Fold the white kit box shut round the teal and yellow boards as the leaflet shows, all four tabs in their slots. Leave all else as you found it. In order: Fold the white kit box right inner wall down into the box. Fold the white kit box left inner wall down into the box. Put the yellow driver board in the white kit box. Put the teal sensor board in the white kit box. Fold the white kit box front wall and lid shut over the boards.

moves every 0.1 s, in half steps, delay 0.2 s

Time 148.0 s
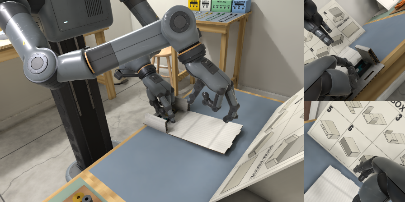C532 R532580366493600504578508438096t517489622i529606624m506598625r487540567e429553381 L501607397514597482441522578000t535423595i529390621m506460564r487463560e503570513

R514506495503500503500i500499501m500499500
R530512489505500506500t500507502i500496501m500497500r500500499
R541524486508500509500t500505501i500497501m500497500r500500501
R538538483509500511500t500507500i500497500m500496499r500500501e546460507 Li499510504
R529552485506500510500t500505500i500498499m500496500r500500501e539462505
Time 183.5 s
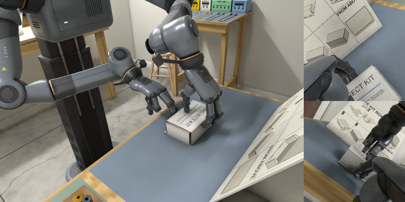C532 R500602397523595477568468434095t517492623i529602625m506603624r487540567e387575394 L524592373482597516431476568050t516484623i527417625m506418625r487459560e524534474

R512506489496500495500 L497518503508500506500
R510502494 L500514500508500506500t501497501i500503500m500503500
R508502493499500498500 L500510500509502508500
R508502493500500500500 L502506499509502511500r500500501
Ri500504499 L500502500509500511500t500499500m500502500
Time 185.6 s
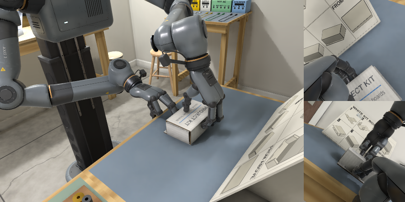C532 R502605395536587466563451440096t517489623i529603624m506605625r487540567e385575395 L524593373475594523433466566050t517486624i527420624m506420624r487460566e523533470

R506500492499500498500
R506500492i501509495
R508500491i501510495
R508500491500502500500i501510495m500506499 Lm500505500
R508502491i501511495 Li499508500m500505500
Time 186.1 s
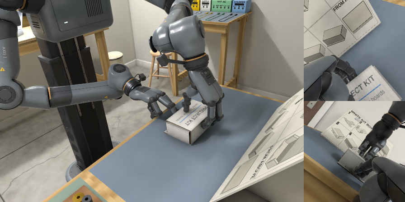C532 R503607395539584463561446442096t517488622i529604624m506606624r487540567e384575394 L524593373477595521433468567050t517486624i527420625m506420624r487460566e523533471

R508502491500500500500
R505500490500500500500i501511494 L493510504500500500500
R505500490i501512494 L491510505497500497500
Rm500505499 L492512507497500497500
R505500493i501512494 L492514507499500496500i499509499m500506499
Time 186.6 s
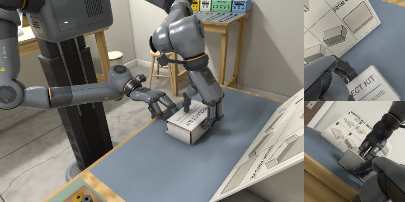C532 R503607394540583462561445443096t517488622i529604624m506606624r487540567e385575394 L524593373477595520432469567051t517486624i527419625m506419625r487460566e523533472

Ri501512494 L492516507500500497500
Ri501512494 Li499509499m500506499
Ri501513494m500504500 Li499509499
Ri501513493
hold
R502498496m500503500 L494516508499502498500e505500506
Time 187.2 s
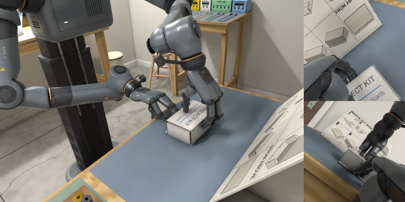C532 R503607395540583462561445443096t517488622i529605624m506607624r487540567e385575394 L524593373480596518431473567051t517487624i527420625m506420625r487460566e524534473

R497498500 Lm500506499
R495498504 L494518508497500497500t500498500
R494496505m500501500 L492520507499500496500t500497500
R492494507501502502500i501509495m500499500e497498497 L494520505499500496500
R491494505m500497500 L497520503t501494500i500505499m500503499
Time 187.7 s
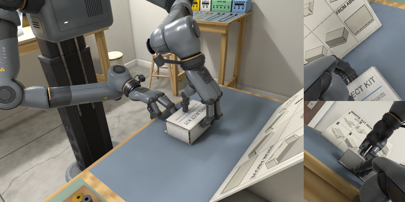C532 R502607396540584462561445443096t517488622i529609622m506609625r487540567e384575395 L524593373481597516431475568052t516490623i526422625m506422624r487460566e524533474

R494492505501500502500i501505497m500497500 L500520503496500495500m500502500
R492494507503500503500i500497501 Lt502492500i500503499m500501500
Ri499493503m500499500 Lt502490500i500501500m500499500
Ri499494503m500499500 Lt502489500i500500501m500499500
R502500499 L500520503t503489500m500498500
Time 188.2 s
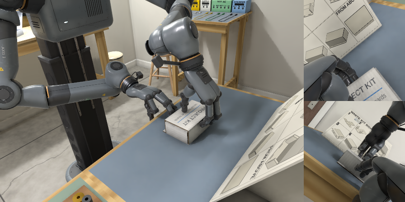C532 R500605398538585463561447442096t517488622i529610622m506606625r487540567e383575395 L524593373482597515431477568051t516491623i526424624m506424624r487460566e524533474

Lt503488500i500499500
Lt503487501m500498501
Lt503487500
R503502497 Lt503486500i500499500m500499500
R505504496 Li500499500
Ri500499500 Lt504486499i500499500
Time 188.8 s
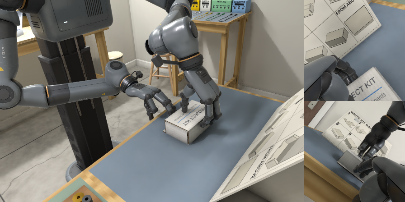C532 R499605398538585463561447442096t517488622i529605624m506606624r487540567e383575395 L523593373482597515431477568052t516490624i526422625m506420625r487460566e524533474

Lt504485499i500499500
Li500499500
Lt504485499
L503520500t504484499
L503516500
L502510499500500497500
L503504497502500499500t504484498
L506500495501498502500
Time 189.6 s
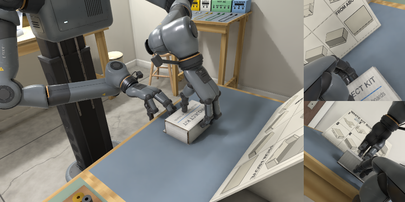C532 R500605398538585463561447442096t517488622i529604624m506606624r487540567e383575395 L523593373482597516431476568052t516488624i527420625m506420624r487460566e524533474

L509496492504498505500
L512484492504502505500t501494499
L516460494503506503500t499504501
L527442513500512500500t497511501
L535430543491526492500t497512501
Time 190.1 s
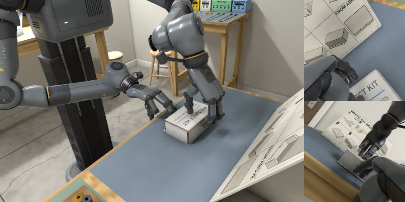C532 R500606397538585463561447441096t517488622i529604624m506606624r487540567e383575395 L525590372479596520433471568037t520473622i527420625m506420624r487460566e524532472

R501500502 L541440571485536489500
L541462589485540489500e543486619
L537480600485542492500e534482633
R499500498 L534488606488544495500t500501500
L534488606488544495500
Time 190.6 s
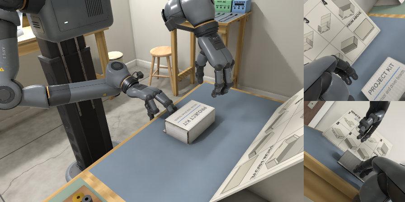C532 R500606397538585463561447441096t517488622i529604624m506606624r487540567e383575395 L535576388491599514453483587049t517486623i527420625m506420624r487460566e533527490

L534488606486544496500
L528490587489534496500
L514494543496518498500
L504500510
L500502497501500502500
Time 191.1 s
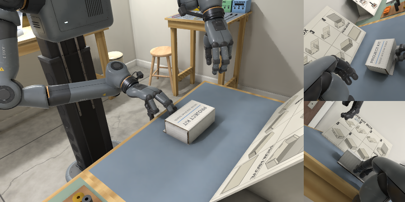C532 R500606398538585463561447442096t517488622i529604624m506606624r487540567e383575395 L544573413500600504486496599050t517486623i527420625m506420624r487460566e535519524

L500502497
R495486504501500502500 Lt500505500i500496500m500495500
R485460510507498508500
R474434501513494515500 Li500496500
R470418478518488524500e484478463 Lt500506500i501494500m500495500
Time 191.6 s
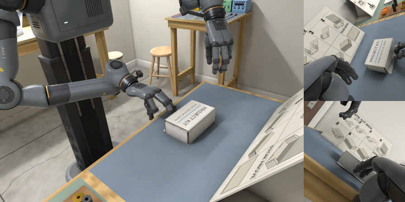C532 R499604398537586464562448441096t517488622i529604624m506606624r487540567e382575395 L544573413499600505487495599054t517488623i527418625m506418624r487460566e534519526

R467414457522480528500e487464442 Lt500504500i500496500
R467414447521472530500e485454431 Lt500508500i501493500m500492500
R466428437517468528500 Lt500503500i500498500m500497500
R471446422511464522500 Lt500507500i501493500m500493500
R474460409509462519500 Lt500503500i500497500m500498500
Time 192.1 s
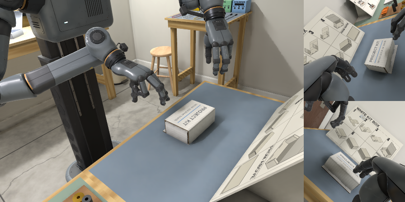C532 R490582389521597485581475447096t517488622i529604624m506606625r487540567e378568384 L543573413499600505487495599070t517496623i527410625m506410624r487460566e534519526

R474466403507460518500 Lt500508500i501492500m500492500
R474468400507460518500 Lt500503500i500497500m500497500
R476466399507460518500 Lt500507500i501493500m500492500
R481470418506468513500 Lt500508499i501493499m500492500
R492482457502484506500
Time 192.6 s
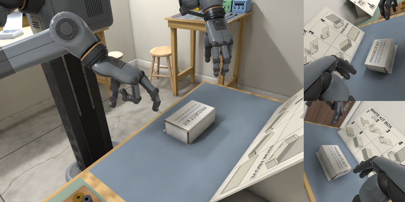C532 R483572364506600496598494479096t517488622i529604624m506606625r487540567e369547367 L543573413499600505487495599085t517504623i528403625m506403625r487460566e534519526

R496496490
hold
Li500499500
hold
hold
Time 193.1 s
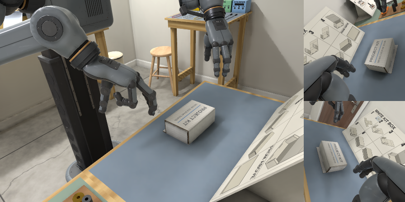C532 R481569356502600498599498490096t517488622i529604624m506606625r487540567e369539363 L543573413499600505487495599096t516512622i529396624m506395625r487460566e534519526

R500500503
R498500504
hold
hold
hold
hold
